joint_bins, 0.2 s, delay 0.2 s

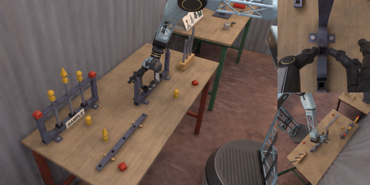R joints -12 78 -38 93 98 63 -64, 759 -50 73, 20 47 -86, 94 -33 4, 22, tips 0 -25 175, 30 95 176, 0 21 177, -30 94 176. Torso joints 689. Base. Camera 519 1135 964, 18 -77 -61, -97 -23 0

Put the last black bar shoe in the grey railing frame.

128 129 129 128 129 128 127 13 128 128 128 128 128 128 128 128 128 128 128 128 128 128 128 128
